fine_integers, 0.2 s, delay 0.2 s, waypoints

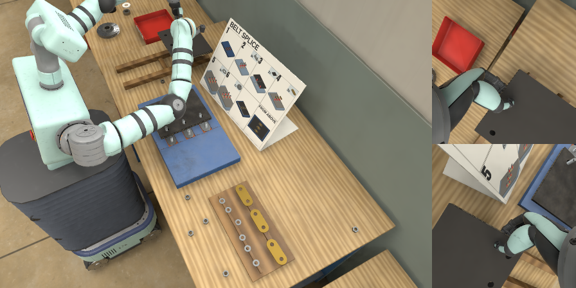R 595 98 946, 24 73 -65, -20 -61 -76, 12, tips 13 28 103, 17 52 105, 3 52 105. L 661 281 946, -15 -75 -64, -12 -63 77, 12, tips 13 -25 104, 17 -50 105, 4 -50 105. Base. Camera 167 -882 1887, 28 48 -83, 87 -50 0
59485,9847,94583,-22500,3558,-1667,1225,1291,2753,10318,1689,5247,10462,323,5230,10488,66065,28119,94575,22582,-2160,-1066,1207,1262,-2531,10368,1688,-4999,10532,371,-4996,10548,0,0,0

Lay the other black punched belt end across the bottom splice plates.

59038,9873,94783,-22469,3579,-1608,0,1412,3917,9931,1671,4269,10135,353,4672,10266,65619,28144,94575,22620,-2279,-1121,0,1400,-3941,9928,1658,-3781,10110,390,-4586,10384,3,-24,-4
